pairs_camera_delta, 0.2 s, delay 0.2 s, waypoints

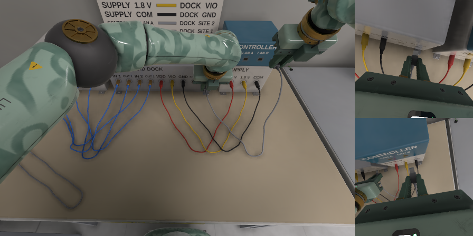R 286 -157 466, -1 23 97, 100 0 1, 15. L 103 -112 586, -1 22 98, 100 1 1, 15. Base. Head 0 54. Camera 470, 0 -59 -80

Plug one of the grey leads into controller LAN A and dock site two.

R: position x=+0 y=+0 z=+0 rotation rx=-0.1 ry=-0.1 rz=-0.1 grip=-14 | L: position x=-1 y=+0 z=+1 rotation rx=+0.1 ry=+0.0 rz=+0.0 grip=-15 | base forward=+0 left=+0 turn_left=+0.0 | head pan=+0.0 tilt=-0.1
